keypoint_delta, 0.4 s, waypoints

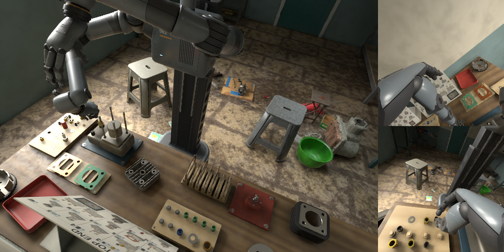R -425 803 787, -30 94 16, 69 10 72, 0, tips 17 36 122, 24 56 123, 6 44 73, -13 40 66. L -304 377 551, 0 100 0, 43 0 90, 96, tips 17 13 122, 29 -106 123, 6 -107 125, -18 -107 121. Base. Camera 832, 7 72 69, 100 -9 0

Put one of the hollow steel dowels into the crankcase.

R499515500495499497504500506t500494502i501507503m500500502r500500501 L500500500 B500500500
